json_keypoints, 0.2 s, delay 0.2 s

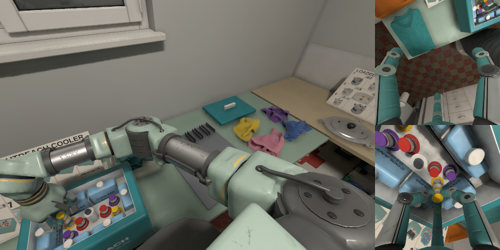R 477 140 197, 9 7 -99, -16 99 6, 15, tips 0 -16 146, 14 7 145, -12 7 145. L 412 466 541, 0 0 -100, 0 -100 0, 142, tips 0 82 147, 71 -41 147, -71 -41 147. Base. Head -38 41. Camera 93 -48 730, 59 -47 -66, -62 -79 0
{"right": {"points": [465.9, 131.7, 316.6, 479.2, 123.1, 196.4, 473.8, 157.4, 198.4], "thumb": [0.0, -15.8, 145.6], "index": [14.3, 7.3, 145.4], "middle": [-12.3, 7.2, 145.3]}, "left": {"points": [412.2, 466.7, 661.2, 411.9, 385.4, 541.3, 411.9, 547.5, 541.0], "thumb": [0.0, 82.0, 146.6], "index": [71.1, -41.0, 146.5], "middle": [-71.1, -41.0, 146.5]}, "base": [0.0, 0.0, 0.000], "head": [-0.665, 0.720]}

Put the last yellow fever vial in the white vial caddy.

{"right": {"points": [466.1, 131.3, 311.6, 478.3, 130.0, 191.8, 475.2, 149.7, 193.0], "thumb": [0.0, -5.2, 140.4], "index": [0.9, -2.2, 137.4], "middle": [-0.3, -0.8, 139.3]}, "left": {"points": [412.1, 466.5, 661.2, 411.8, 385.3, 541.4, 411.8, 547.4, 541.1]}, "base": [0.0, 0.1, 0.000], "head": [-0.662, 0.720]}
